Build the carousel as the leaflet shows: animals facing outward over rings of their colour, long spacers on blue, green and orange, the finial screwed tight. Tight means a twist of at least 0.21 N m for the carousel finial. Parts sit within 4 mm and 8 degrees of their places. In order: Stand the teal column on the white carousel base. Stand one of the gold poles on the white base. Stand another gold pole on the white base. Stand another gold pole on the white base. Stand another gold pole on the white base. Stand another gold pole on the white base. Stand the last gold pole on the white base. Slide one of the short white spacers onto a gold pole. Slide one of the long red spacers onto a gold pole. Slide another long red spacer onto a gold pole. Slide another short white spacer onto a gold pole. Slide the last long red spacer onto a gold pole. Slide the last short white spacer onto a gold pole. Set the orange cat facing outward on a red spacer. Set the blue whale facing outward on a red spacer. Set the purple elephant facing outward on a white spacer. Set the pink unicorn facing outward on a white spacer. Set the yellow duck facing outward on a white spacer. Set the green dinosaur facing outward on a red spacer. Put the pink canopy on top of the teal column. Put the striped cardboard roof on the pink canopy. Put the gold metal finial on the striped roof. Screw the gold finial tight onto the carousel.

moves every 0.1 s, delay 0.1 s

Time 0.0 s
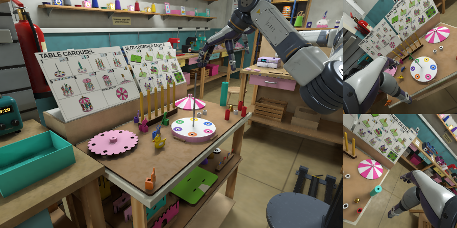C523 R599533559500600500422500563096t515488623i521606624m504606625r487607622l472604602e682518586 L544533439500600500578500437096t515512623i521394624m504394625r487393622l472396602e593533364

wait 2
R500501498498500500500
R499504496496500500500
R498507493493501500500e502502501
R498509490490502500500e502502501
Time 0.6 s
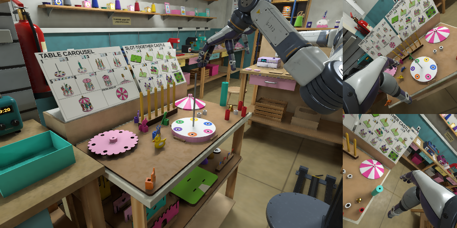C523 R598534558500600497422502563096t515488623i521606624m504606625r487607622l472604602e682518586 L544533439500600500578500437096t515512623i521394624m504394625r487393622l472396602e593533364

R498510486486502500500e501503500
R498512482482503499500e501506500
R497512480479504499500e502508500
R497512477476505498500e502508500
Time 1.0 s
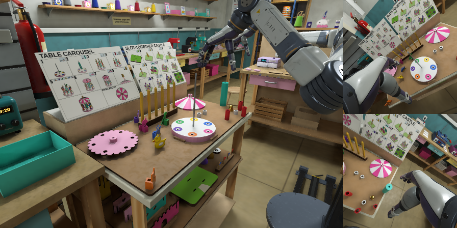C523 R598538551500597478424515564096t515488623i521606624m504606625r487607622l472604602e682520586 L544533439500600500578500437096t515512623i521394624m504394625r487393622l472396602e593533364

R497510473473506498500e503510500
R498509471469508497500e505511501
R498506469466510495500e503510500
R497502469463512493500e504512500
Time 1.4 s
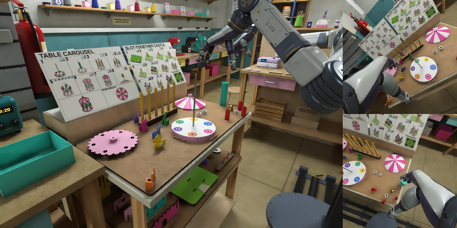C523 R597541540500583444431540560096t515488623i521606624m504606625r487607622l472604602e683523586 L544533439500600500578500437096t515512623i521394624m504394625r487393622l472396602e593533364

R496497470461514492500e504511500
R495491472458516490500e507512501
R494486475455518486500e506513500
R491481480453519483500e505514499
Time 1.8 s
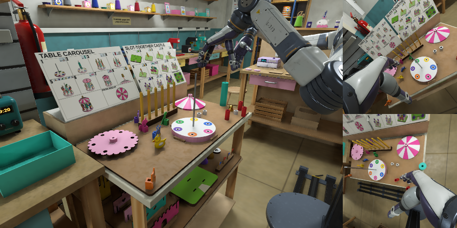C523 R595538527493543410448575540096t515488623i521606624m504606625r487607622l472604602e685527586 L544533439500600500578500437096t515512623i521394624m504394625r487393622l472396602e593533364

R488477487451520481500e506515499
R485473495449521478500e507516499
R482472505447522475500e508516499
R479472516446521472500e508515499
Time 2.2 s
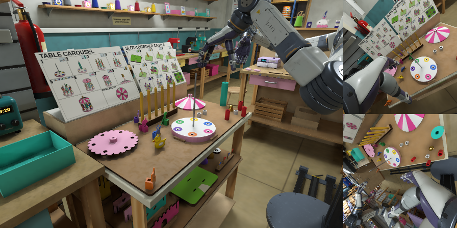C523 R589526522470485406477597492096t515488623i521606624m504606625r487607622l472604602e687533586 L544533439500600500578500437096t515512623i521394624m504394625r487393622l472396602e593533364

R475473528445521470500e507513499
R470472540442520469500e506513498
R465471553440521470500e504510498
R461470565438521471500e501506498
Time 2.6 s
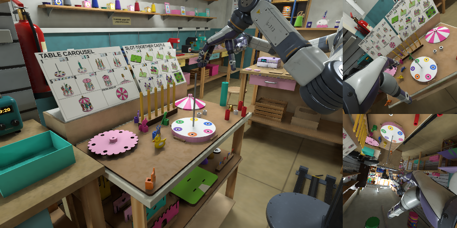C523 R577514535434447447501570429096t515488623i521606624m504606625r487607622l472604602e690538585 L544533439500600500578500437096t515512623i521394624m504394625r487393622l472396602e593533364

R459470577437522473500e497502498
R461474585436521475500e494498498
R465482589434520476500e492496498
R471493589432518477500e491494498
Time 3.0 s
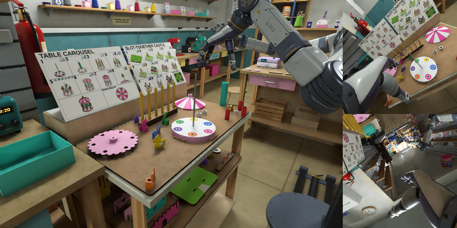C523 R561504567409460513488494401096t515488623i521606624m504606625r487607622l472604602e688538585 L544533439500600500578500437096t515512623i521394624m504394625r487393622l472396602e593533364

R477505585431516478500e491493498
R484516577431514480500
R490525565432512483500
R494531552434511484500
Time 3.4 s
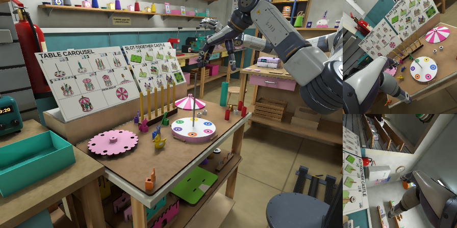C523 R553509600412517543459426446096t515488623i521606624m504606625r487607622l472604602e685535584 L544533439500600500578500437096t515512623i521394624m504394625r487393622l472396602e593533364

R497535541435510485500e491494497
R500534528438509487500e491496496
R502535516440508488500e491497496
R504531507442507488500e492494497
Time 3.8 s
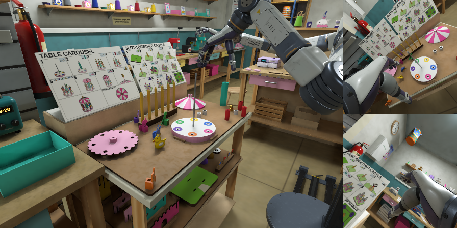C523 R552524614423562518442422523096t515488623i521606624m504606625r487607622l472604602e682533584 L544533439500600500578500437096t515512623i521394624m504394625r487393622l472396602e593533364

R507528501446506487500e494492498
R510523496454504486500e495491499
R513518493464503485500e496491500
R516513494475501485500e498490502
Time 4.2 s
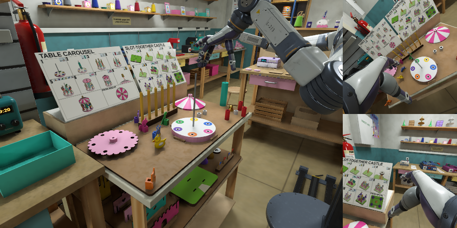C523 R555534613434572479436459565096t515488623i521606624m504606625r487607622l472604602e679530583 L544533439500600500578500437096t515512623i521394624m504394625r487393622l472396602e593533364

R519508496486498485500
R521506500495496485500
R522504502500495486500
R522503505504494487500
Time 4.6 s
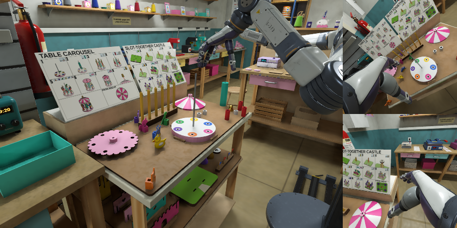C523 R564539610451578460430491570096t515488623i521606624m504606625r487607622l472604602e680526584 L544533439500600500578500437096t515512623i521394624m504394625r487393622l472396602e593533364

R521502506505494488500
R518501505505494490500
R514501504504496492500
R511501503503497494500
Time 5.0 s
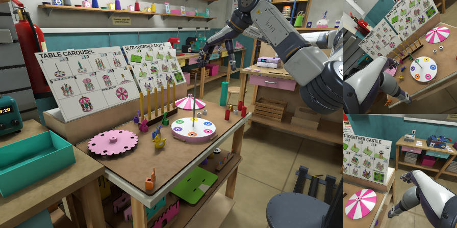C523 R572540612466586462424498565096t515488623i521606624m504606625r487607622l472604602e681522585 L544533439500600500578500437096t515512623i521394624m504394625r487393622l472396602e593533364

R507500502502498497500
hold
hold
R500500500
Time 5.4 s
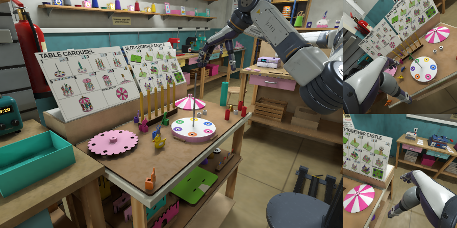C523 R575540613470588463422500563096t515488623i521606624m504606625r487607622l472604602e682521586 L544533439500600500578500437096t515512623i521394624m504394625r487393622l472396602e593533364

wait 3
Li499500500m500510500r500504501
Li497500500m500534493r500524499l501512505
Li495500500m501555471r501558481l505543504
Li495500500m502550457r502561455l507563481
Lm502529460r503540449l506551455
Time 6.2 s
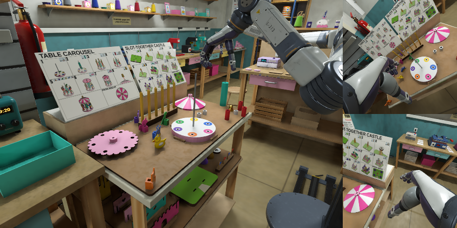C523 R575540613470588463422500563096t515488623i521606624m504606625r487607622l472604602e682521586 L544533439500600500578500437080t515512623i517395624m505439609r487435614l475423609e593533364

Lm501509478r502512463l502524457
Ll500502476
Lm500500495l501500494
Lr500500498l501500496
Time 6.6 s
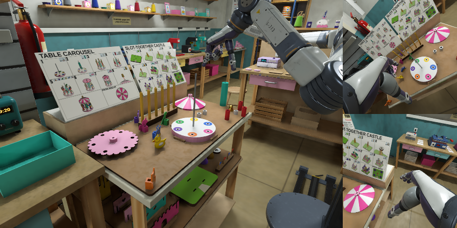C523 R575540613470588463422500563096t515488623i521606624m504606625r487607622l472604602e682521586 L544533439500600500578500437072t515512623i515395624m506456578r490460568l478461564e593533364

Ll501500498
Ll500499497
hold
Ll500500499
hold
L501501505t500490502i500516502
L505504516502500499500t500488502i500517502
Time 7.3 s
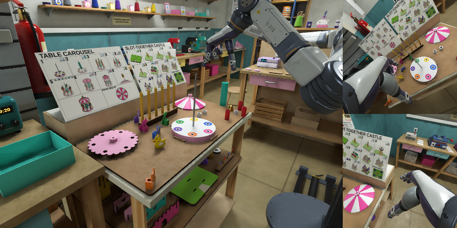C523 R575540613470588463422500563096t515488623i521606624m504606625r487607622l472604602e682521586 L544533439500600500578500437072t515512623i515395624m506456575r490460566l479461560e593533364

L507506525503500498500t500488501i500515501
L508507527503500497500t500490500i500510500
L507506525503500498500t500491500i500504500
L506506523503500498500t500491500i500504500e499466494
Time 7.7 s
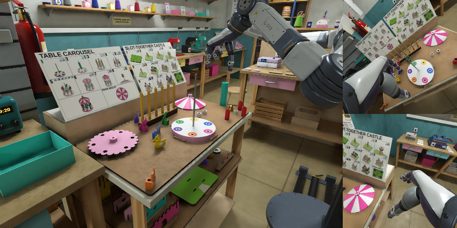C523 R575540613470588463422500563096t515488623i521606624m504606625r487607622l472604602e682521586 L546535446502600502578500437049t515499625i515413626m506456575r490460566l479461560e592528363

L506507522503500498500i500507500m500500499r500500499l500500499e496484500
L508508528503499497500t500499500i500501500l501500500e484519520
L512511543505500496500t500499500i500503500l501500500e473549542
R499501501500500499500 L514514556506501496500i500497500l500500501
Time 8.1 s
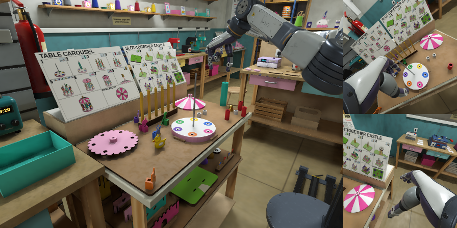C523 R575540613470588463422500563096t515488623i521606624m504606625r487607622l472604602e682521586 L549538455505600506578500438038t515490625i515420626m506456574r490460566l479461559e589523365

L516516562506500496500m500500501
L518517564506500495500
L520517565507500495500
L519518565507500495500
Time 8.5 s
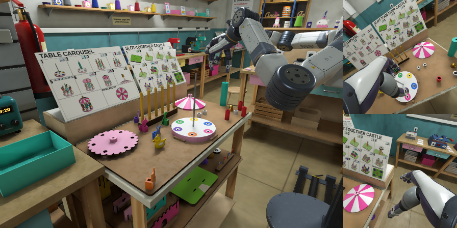C523 R574540613471588463422500563096t515488623i521606624m504606625r487607622l472604602e682521586 L555544478511598514578500437038t515490625i515417626m506456574r490460566l479461560e579540386

L518519564507500495500
L518519564507500495500
L518519564507500495500
L519519564507500495500
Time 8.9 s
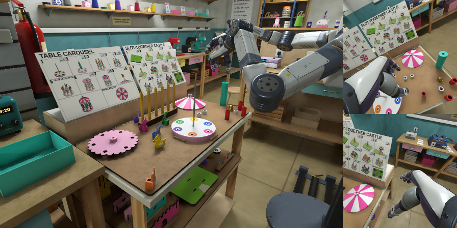C523 R575540613471588463422500563096t515488623i521606624m504606625r487607622l472604602e682521586 L563551503518596522578500437039t515490625i515417626m506456575r490460566l479461560e576550407

L519520563507500495500
L519520562507500495500
L519522561507500495500
L518522558506499495500
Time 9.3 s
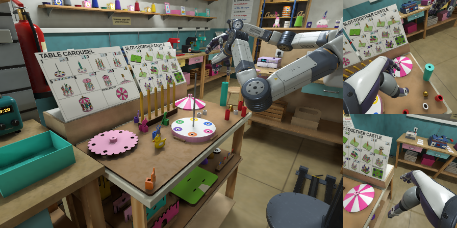C523 R575540613471588463422500563096t515488623i521606624m504606625r487607622l472604602e682521586 L570558528525592530577500437039t515490625i515417626m506456575r490460566l479461560e579558427

L516523551506499496500
L514522542505499497500
L511522529504500498500
L508518518503500498500
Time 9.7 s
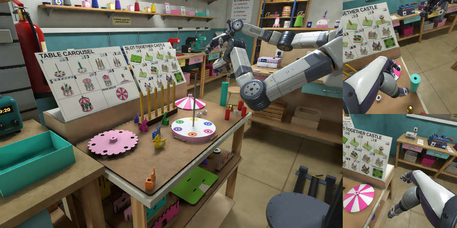C523 R575540613471588463422500563096t515488623i521606624m504606625r487607622l472604602e682521586 L577566549530588537578499437039t515490625i515417626m506456575r490460566l479461560e585563441

L504512508
hold
hold
hold
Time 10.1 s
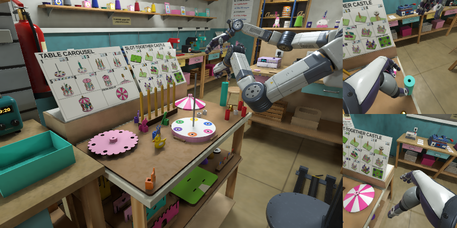C523 R575540613471588463422500563096t515488623i521606624m504606625r487607622l472604602e682521586 L580571554532587539578499437039t515490625i515417626m506456575r490460566l479461560e587565444

hold
L503508503
L506516506
L510523509
L510523509
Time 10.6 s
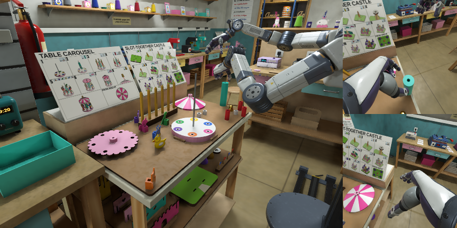C523 R575540613471588463422500563096t515488623i521606624m504606625r487607622l472604602e682521586 L581574555532587539578500437039t515490625i515417626m506456575r490460566l479461560e588567444

L509521508
L506515506
L503509503
L501504501
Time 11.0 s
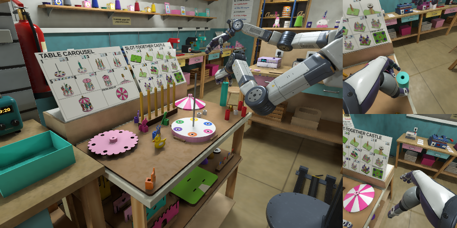C523 R575540613471588463422500563096t515488623i521606624m504606625r487607622l472604602e682521586 L584582558532586539578500437039t515490625i515417626m506456575r490460566l479461560e592570445

hold
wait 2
Lt500497500i500504500
hold
Li500504500
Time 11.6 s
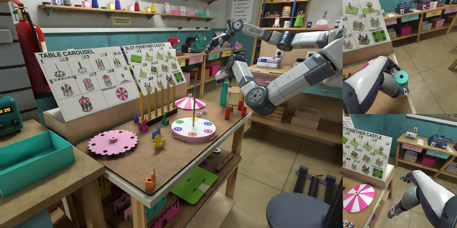C523 R575540613471588463422500563096t515488623i521606624m504606625r487607622l472604602e682521586 L584583558532586539578500437038t515490625i515417626m506456575r490460566l479461560e592570445

Lt500497500i500505500
Lt500497500i500505500
Lt500496500i500506500
Lt500496500i500506500
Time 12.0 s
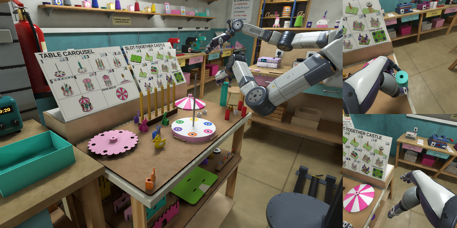C523 R575540613471588463422500563096t515488623i521606624m504606625r487607622l472604602e682521586 L584583558532586539578500437031t515486625i515423626m506456575r490460566l479461560e592570445

Lt500496500i500506500
Lt500495500i500506500
Lt500495500i500506500
Lt500495500i500504500
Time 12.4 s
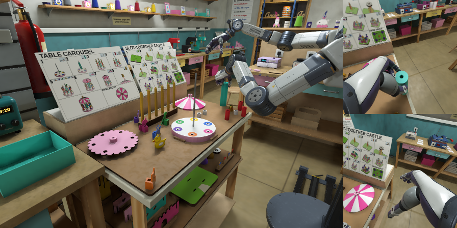C523 R575540613471588463422500563096t515488623i521606624m504606625r487607622l472604602e682521586 L584583558532587539578500437024t515481625i515430626m506456575r490460566l479461560e592570445

Lt500495499i500506499m500500499l500500499
Lt500489497i501512496m500500497r500499498l500500498
Lt501482495i502518494r500500497l501500497
L499493499i502518495m500500497r500500497
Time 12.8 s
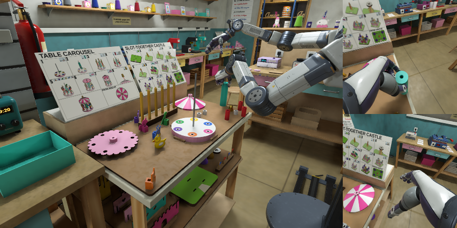C523 R575540613471588463422500563096t515488623i521606624m504606625r487607622l472604602e682521586 L584583558532587539578500437021t515480624i515432625m506456573r490460565l478461559e592570445

L498481497t502481496m500500497r500500497l501499497e492492500
L493467489i503517495m500500497r500500497e486487496
L485458476i503518495m500500497r500500497l501500498
L477453464m500500497r500500497l500500498
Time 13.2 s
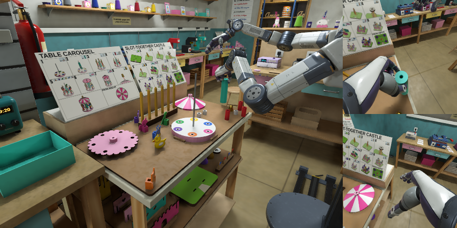C523 R575540613471588463422500563096t515488623i521606624m504606625r487607622l472604602e682521586 L583575556532587539578500437020t515479624i515432625m506456569r490460561l479460555e590568445

L472452456
L470453452500500500500m500500497r500499497l500500498
L468454450
L467455448m500500497l500499498
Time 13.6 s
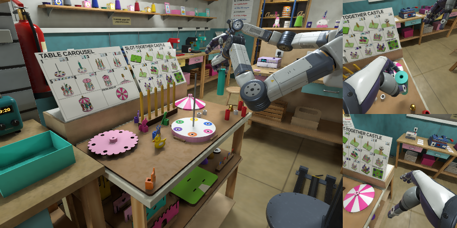C523 R575540613471588463422500563096t515488623i521606624m504606625r487607622l472604602e682521586 L572557539531586539578500437020t515479624i515433626m506456566r491459558l479460553e582561436

L467457448
L467458448m500499498r499499499
L467458448
L467459448r499499499l500499499
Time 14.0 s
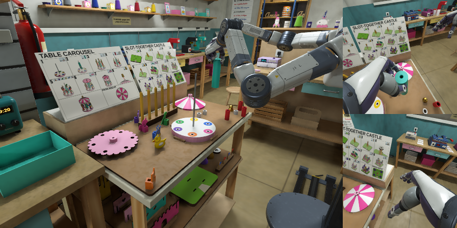C523 R575540613471588463422500563096t515488623i521606624m504606625r487607622l472604602e682521586 L559540519531586539578500437020t515479624i515433625m506455563r490459557l478459552e575553423

L466460447
L467461447
L466461446500499500500
L466463446
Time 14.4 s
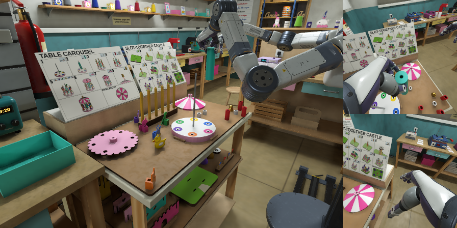C523 R575540613471588463422500563096t515488623i521606624m504606625r487607622l472604602e682521586 L546525499531586539578500437021t515479624i515433625m506455563r490458556l478458551e572544411

L466464446
L468468449
L471473454
L476485462499500500500
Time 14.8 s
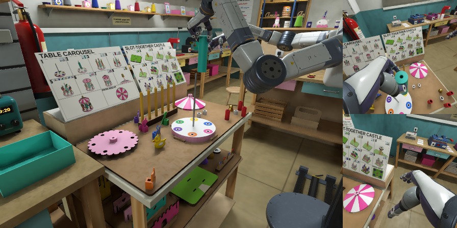C523 R575540613471588463422500563096t515488623i521606624m504606625r487607622l472604602e682521586 L534512479531586540578500438021t515479624i515433625m506455563r490458556l478458551e571534403

L482497472
L489504483
L495504493
hold
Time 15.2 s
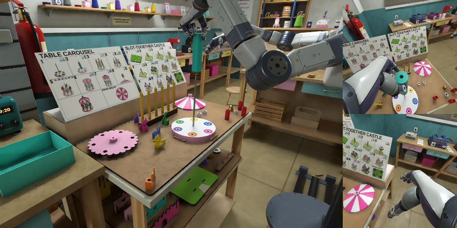C523 R575540613471588463422500563096t515488623i521606624m504606625r487607622l472604602e682521586 L527510469531587539578500438021t515479624i515433625m506455563r490458556l478458551e571531399

L500500500
hold
hold
L500500500
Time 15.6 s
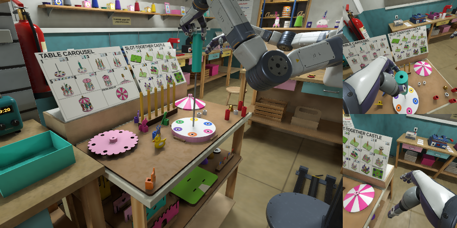C523 R575540613471588463422500563096t515488623i521606624m504606625r487607622l472604602e682521586 L527510469531587539578500438021t515479624i515433625m506455563r490458556l478458551e571531398

L500502501
L500505501501500500500
L500506501
L500506500
